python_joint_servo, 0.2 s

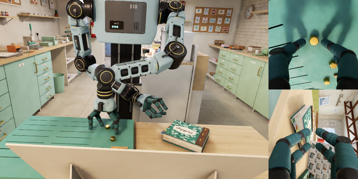R joints -11 3 -62 77 -135 -21 129, 299 186 70, 68 73 -12, 7 10 99, 9, tips 18 -13 131, 19 13 131, -19 13 131, -19 -13 131. L joints 49 1 -84 71 -130 82 145, 402 -60 41, 0 0 -100, 27 96 0, 30, tips 18 23 131, 19 -23 131, -19 -56 131, -19 55 131. Torso joints 833. Base. Camera 1062 40 441, -94 2 -33, 0 100 4
right.servo_j([-0.184, 0.044, -1.074, 1.339, -2.352, -0.372, 2.258])
right.gripper.move(0.009)
right.move_thumb(0.018, -0.013, 0.131)
right.move_index(0.019, 0.013, 0.131)
right.move_middle(-0.019, 0.013, 0.131)
right.move_ring(-0.019, -0.013, 0.131)
left.servo_j([0.861, 0.018, -1.460, 1.235, -2.277, 1.426, 2.522])
left.gripper.move(0.030)
left.move_thumb(0.018, 0.023, 0.131)
left.move_index(0.019, -0.023, 0.131)
left.move_middle(-0.019, -0.056, 0.131)
left.move_ring(-0.019, 0.055, 0.131)
torso.move(0.833)
base.move(0.000, 0.000, 0.000)

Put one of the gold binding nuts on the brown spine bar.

right.gripper.move(0.010)
right.move_index(0.019, 0.012, 0.131)
right.move_middle(-0.019, 0.012, 0.131)
left.servo_j([0.858, 0.018, -1.462, 1.229, -2.279, 1.419, 2.520])
left.move_middle(-0.019, -0.056, 0.132)
